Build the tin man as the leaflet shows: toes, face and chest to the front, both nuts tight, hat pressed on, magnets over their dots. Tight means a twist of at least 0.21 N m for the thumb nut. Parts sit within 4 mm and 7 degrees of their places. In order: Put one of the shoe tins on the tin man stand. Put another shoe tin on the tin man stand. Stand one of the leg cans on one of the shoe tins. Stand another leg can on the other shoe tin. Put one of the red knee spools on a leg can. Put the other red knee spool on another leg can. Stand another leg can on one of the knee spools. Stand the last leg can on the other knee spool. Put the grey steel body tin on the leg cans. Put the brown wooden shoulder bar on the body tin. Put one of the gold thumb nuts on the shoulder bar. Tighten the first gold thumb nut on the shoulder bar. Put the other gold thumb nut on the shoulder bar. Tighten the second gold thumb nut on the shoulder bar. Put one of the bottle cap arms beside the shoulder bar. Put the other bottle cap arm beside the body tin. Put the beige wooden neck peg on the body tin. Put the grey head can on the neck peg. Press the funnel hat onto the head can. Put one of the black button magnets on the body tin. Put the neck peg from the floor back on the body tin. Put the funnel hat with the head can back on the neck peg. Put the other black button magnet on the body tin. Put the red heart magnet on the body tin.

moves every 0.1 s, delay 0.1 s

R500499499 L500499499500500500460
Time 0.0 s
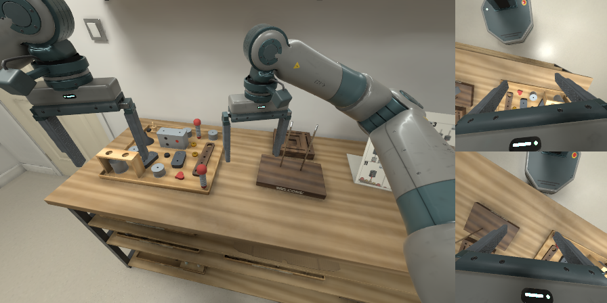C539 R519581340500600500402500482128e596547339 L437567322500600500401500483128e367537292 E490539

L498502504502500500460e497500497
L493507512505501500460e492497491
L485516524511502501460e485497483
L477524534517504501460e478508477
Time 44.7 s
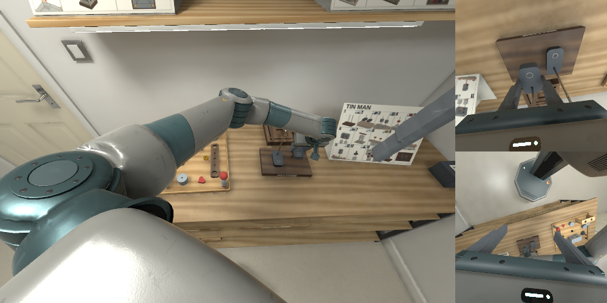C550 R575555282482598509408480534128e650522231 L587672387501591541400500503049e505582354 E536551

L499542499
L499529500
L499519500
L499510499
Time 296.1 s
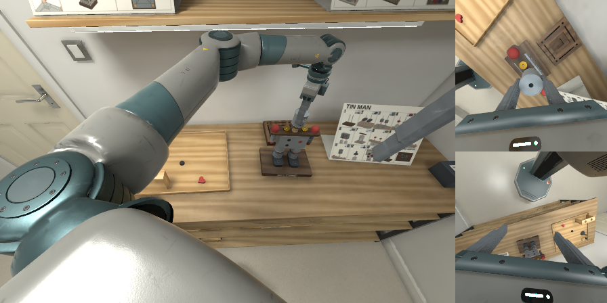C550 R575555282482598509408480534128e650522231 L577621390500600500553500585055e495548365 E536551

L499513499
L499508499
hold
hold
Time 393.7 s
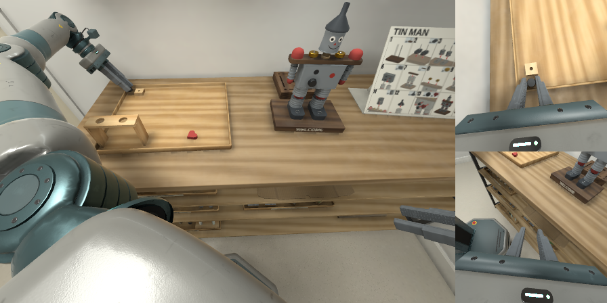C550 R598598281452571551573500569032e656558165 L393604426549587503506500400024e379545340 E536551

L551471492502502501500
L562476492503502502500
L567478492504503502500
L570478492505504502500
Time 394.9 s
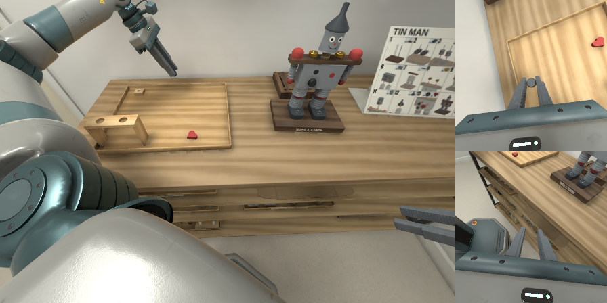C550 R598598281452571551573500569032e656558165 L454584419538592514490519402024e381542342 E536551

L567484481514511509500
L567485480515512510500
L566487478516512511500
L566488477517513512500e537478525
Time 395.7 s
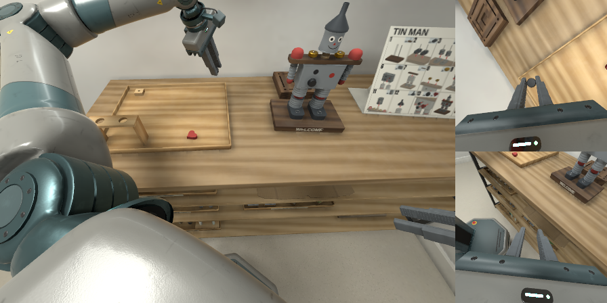C550 R598598281452571551573500569032e656558165 L496576406522590539457545421024e403529357 E536551

L563489469521516514500
L563488468521516515500
L563488468521517515500
L563488467522517515500e582471514
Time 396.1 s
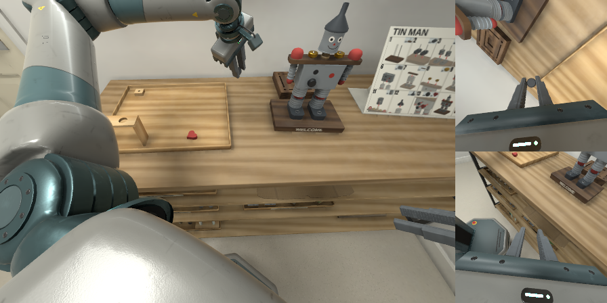C550 R598598281452571551573500569032e655558165 L517573396516581556437552442024e424520364 E536551

L562489466522517515500e586471508
L562488466523517515500
L563488466522517515500
L564488466521516515500
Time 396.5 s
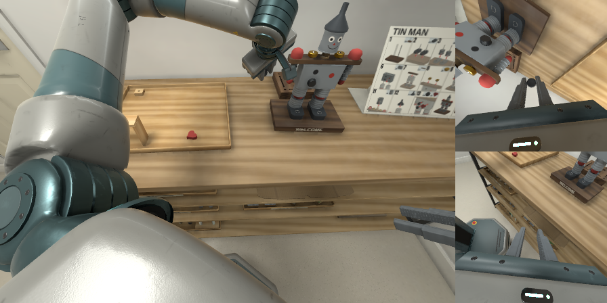C550 R598598281452571551573500569032e655558165 L537569386515568572419550469024e451511366 E536551

L563488466520515514500
L561488469519514513500e584482481
L557487474517513511500e572484478
L546487486513510508500
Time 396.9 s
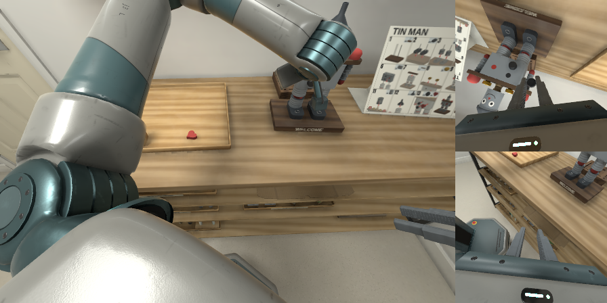C550 R598598281452571551573500569032e655558165 L558566376518554583409540493024e478505361 E536551

L533487498508507505500
L519490508504504503500
L509492511502502501500
L503495508
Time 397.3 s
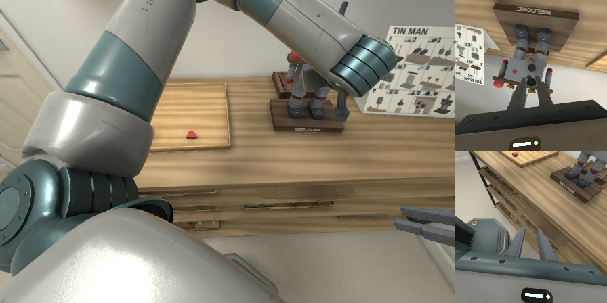C550 R598598281452571551573500569032e655558165 L569562375520547586406534504024e485502358 E536551

hold
hold
hold
hold
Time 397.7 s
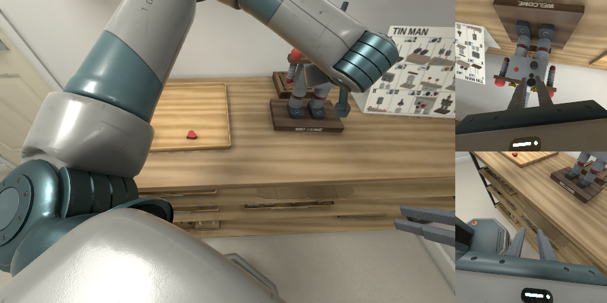C550 R598598281451571551573500569032e655558165 L569561376521546586406534504024e485502358 E536551

hold
hold
L497500500
hold
hold
L497500500
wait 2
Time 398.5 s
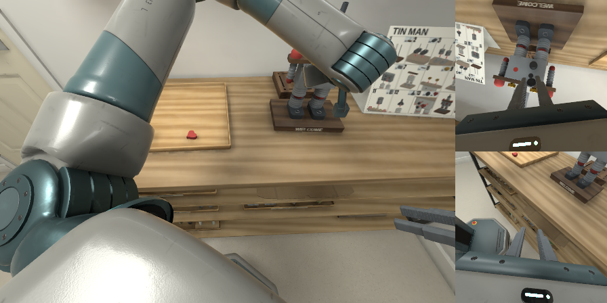C550 R598598281451571551573500569032e655558165 L569562376521546586406534504024e485502359 E536551

L499499500
L499499500500500500509
hold
hold
L498499500500500500509
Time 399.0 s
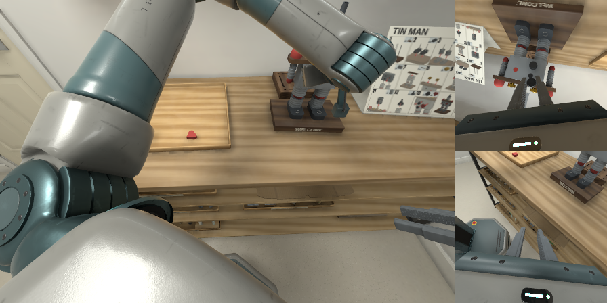C550 R598598281451571551573500569032e655558165 L569562376521547586406534504025e485502359 E536551

L498499500500500500509
L498499500500500500509
L499499499500500500509
hold
hold
L499499500500500500509
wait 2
L501507502
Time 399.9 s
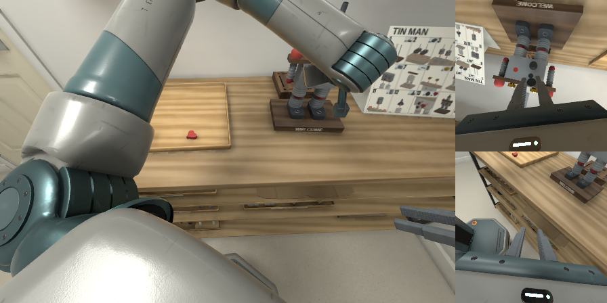C550 R598598281451571551573500569032e655558165 L569562376521547586406534504025e485502359 E536551

L505514504
L507518508
L506516511
L504509512
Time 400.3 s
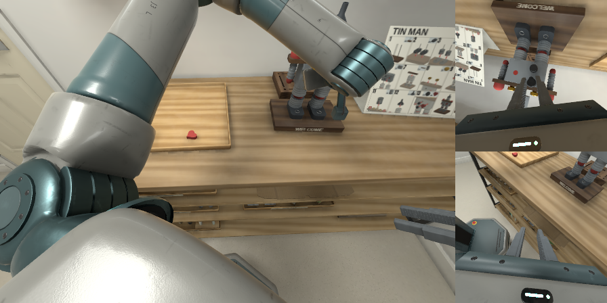C550 R598598281452571551573500569032e655558165 L571566378520547586406534504025e487506360 E536551

L501504510
L499500509
L499499508
hold
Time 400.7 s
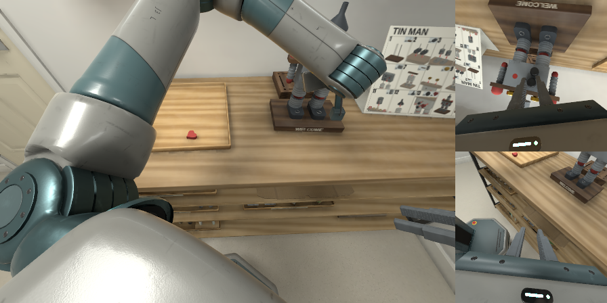C550 R598598281452571552573500569032e655558165 L572568381521547586406534504025e486507360 E536551

L498500502500500500515
L499499501500500499509
hold
hold
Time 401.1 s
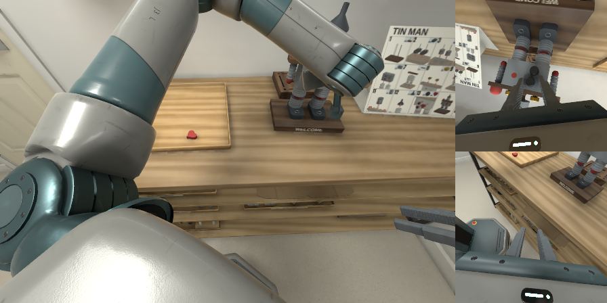C550 R598598281452571552573500569032e655558165 L572568382521546586406534504035e486507361 E536551

L498499500500500500500
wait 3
L498500499
L498501499
L497501499
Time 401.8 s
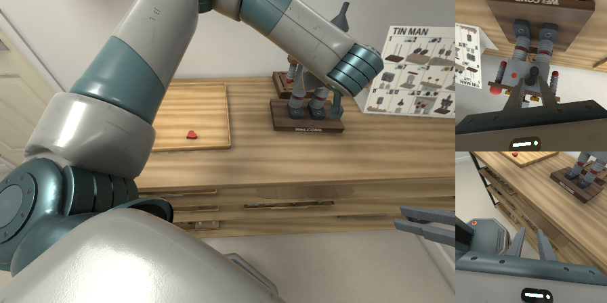C550 R598598281451571551573500569032e655558165 L571568382521546586406534504035e486507361 E536551

L496501499
L494500499
L494499500
hold
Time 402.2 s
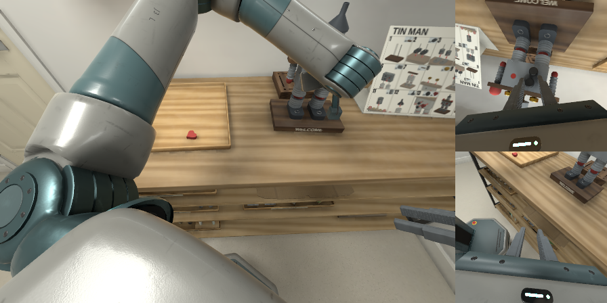C550 R598598281451571551573500569032e655558165 L570568382521546586406534504035e485507361 E536551

hold
L500498500
L502497499
L503497499
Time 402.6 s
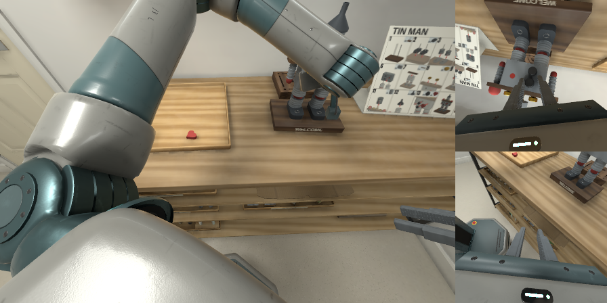C550 R598598281452571551573500569032e655558165 L571568382521546586406534504035e485507361 E536551

hold
R499499500
L499499500
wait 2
L493496493
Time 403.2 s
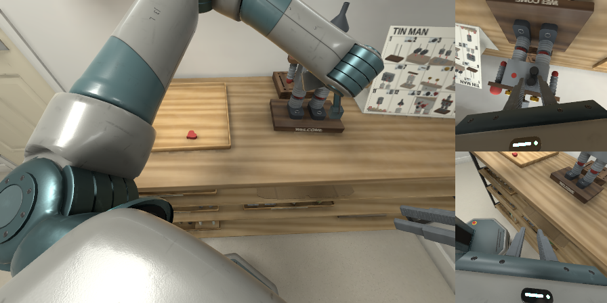C550 R598598281451571551573500569032e655558165 L571568382521546586406534504035e486507361 E536551

L486494486500499500522
L473498485498495499500
L461507488496489498500e493499502
L448520496494481497500e493494500
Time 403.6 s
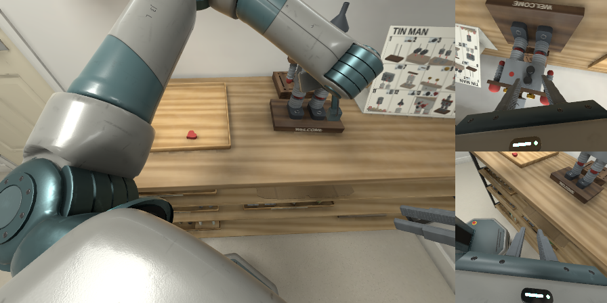C550 R598598281451571552573500569032e655558165 L565567378518548586406535500057e484506361 E536551

L438529502492475496500e495488496
L431535506490469495500e491495500
L428537506489465494500e489499502
L427538506488463494500e485505506
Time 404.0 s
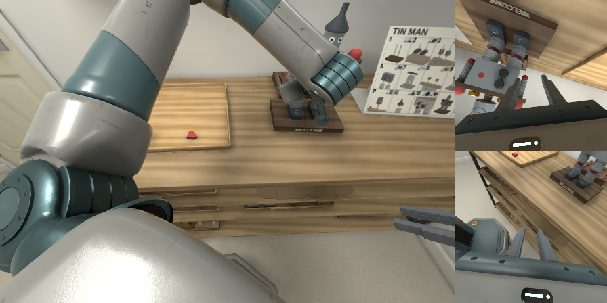C550 R598598281451571552573500569032e655558165 L545578379495556583413538469057e480504361 E536551

L428538504489464494500e480510509
L428537502489464494500
L427537499488463494500
L428535496487461493500
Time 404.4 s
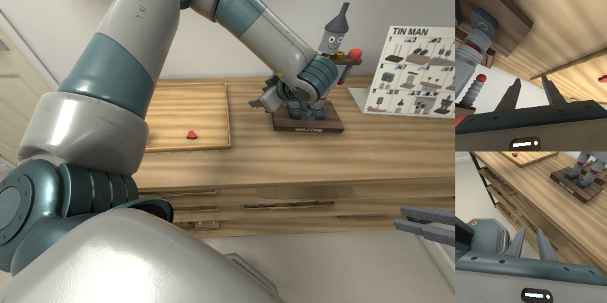C550 R598598281451571552573500569032e655558165 L522590381468566568436538433057e472508364 E536551

L430532493487459493500
L434528489486458493500
L439524486486457493500e452522508
L444520482486457493500e450519505
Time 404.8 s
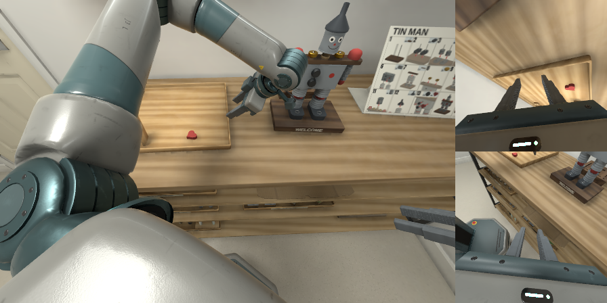C550 R598598281451571552573500569032e655558165 L501600378450578537476529407057e456517368 E536551

L448516479486457493500
L452511475487458493500
L456506471487458493500
L459501466487460493500
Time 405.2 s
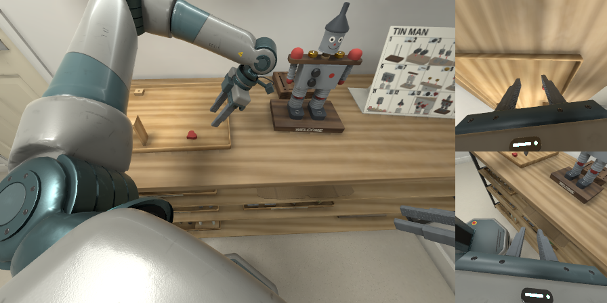C550 R598598281451571552573500569032e655558165 L485605371448585500524515404057e438522368 E536551

L462496463488464494500
L466495466490472495500e447511487
L470497473493480497500e456508487
L477500483
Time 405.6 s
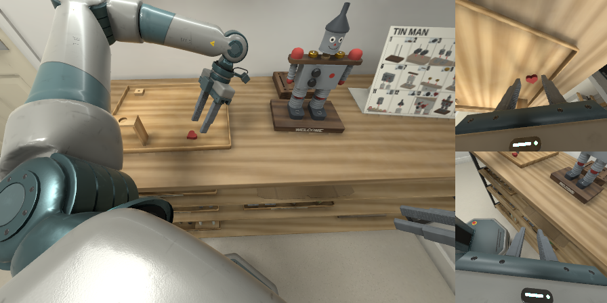C550 R598598281452571551573500569032e656558165 L473604360458587473556502417057e420526364 E536551

L483502492
L490502497
hold
hold
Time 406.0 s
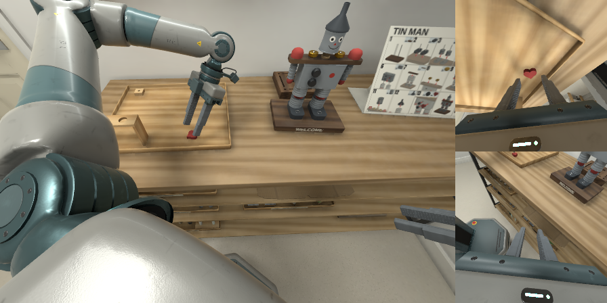C550 R598598281452571551573500569032e655558165 L469605358460586470560500420057e415527363 E536551

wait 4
L500499499
hold
hold
L499505499
L498510498500501500500
L497514498
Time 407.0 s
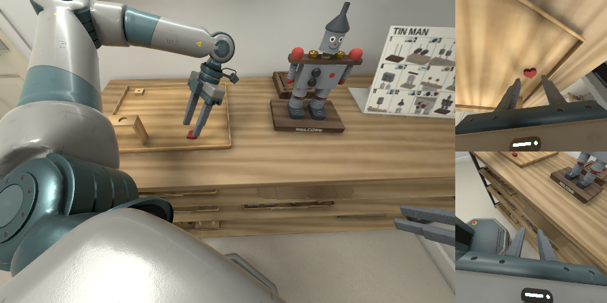C550 R598598281452571551573500569032e655558165 L469605358459586470559500420057e415528363 E536551

L498514498
L499512498
L500509499
hold
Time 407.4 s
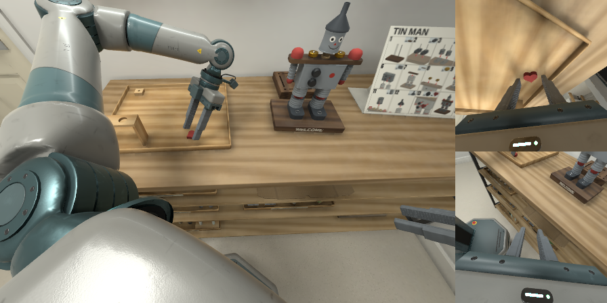C550 R598598281452571551573500569032e655558165 L469610358459586470559500419057e415530363 E536551

hold
hold
L499500499500500500472
hold
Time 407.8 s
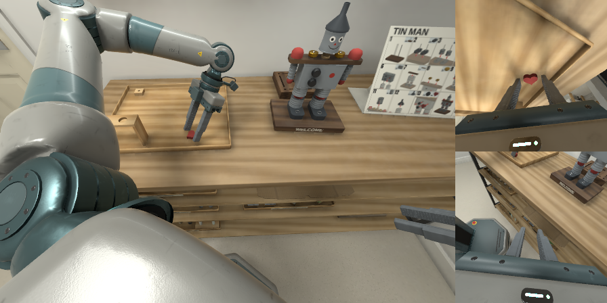C550 R598598281452571551573500569032e655558165 L469611358459586470559500419056e415530363 E536551

hold
hold
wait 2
L506496507
L513492515501500499500
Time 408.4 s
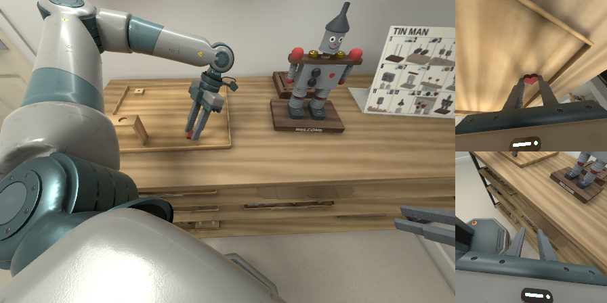C550 R598598281452571551573500569032e655558165 L469611358459586470559500419037e416530363 E536551

L527487523502499498500
L540483526505498497500e534485509
L553482522509496495500e541480509
L563482515514494493500e542480508
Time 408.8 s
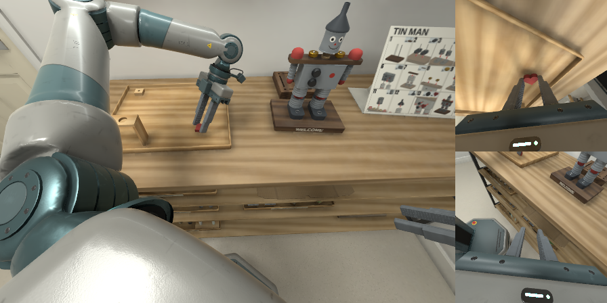C550 R598598281452571551573500569032e656558165 L480606366462588473560502420037e425526366 E536551

L568483508518492491500e538479505
L571483505521490489500e537481504
L571483504523489487500e535478501
L572482504524488485500e536476499
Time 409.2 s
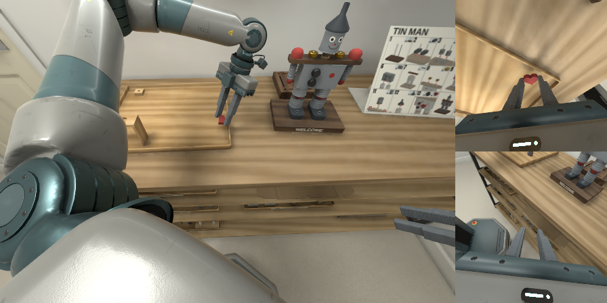C550 R598598281452571551573500569032e655558165 L502601368473596489569512428037e437520367 E536551

L572480504526487484500e538474497
L572478505528487483500
L571477504530486483500
L570477504531486482500
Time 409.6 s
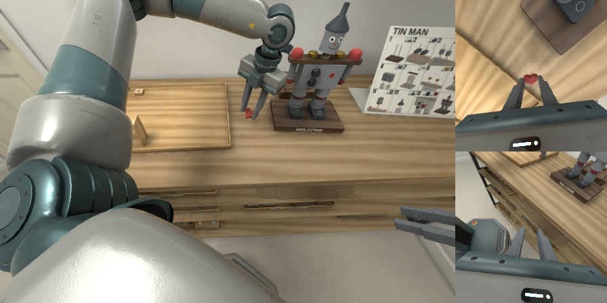C550 R598598281452571551573500569032e655558165 L525595370489598516581518444037e450511366 E536551

L570476503531485482500
L571474502531485481500
L570472502532485482500
L568470500532485482500e578480476
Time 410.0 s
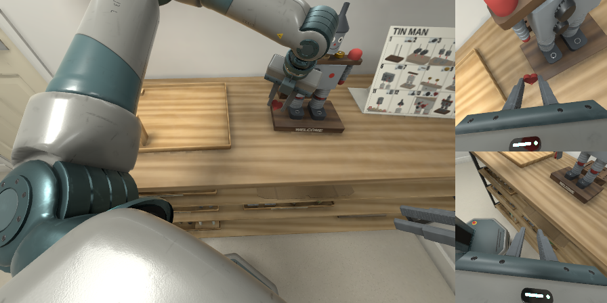C550 R598598281452571551573500569032e655558165 L548587371501588548592518465037e469504363 E536551

L567469499531486482500e581483471
L565467498530486483500e581487467
L562467497526488485500e577493465
L557469497523489487500
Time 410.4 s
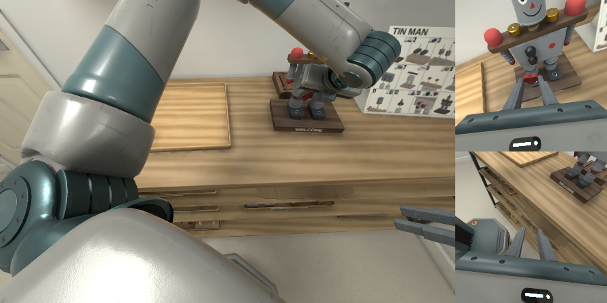C550 R598598281452571551573500569032e655558165 L569577371505566575598509485037e495499353 E536551

L547473500518492490500
L535479504514494492500
L520485508509497495500
L509491510505498497500
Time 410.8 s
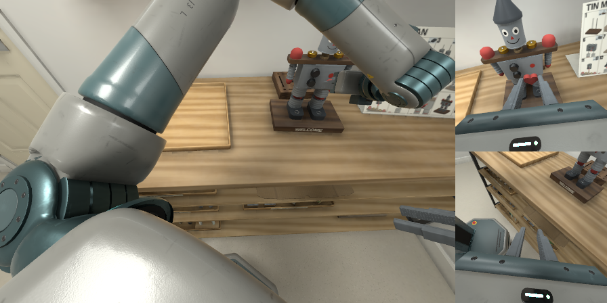C550 R597598282451571551573500569032e655558166 L582570372504552585600501494037e509499345 E536551

hold
hold
hold
hold
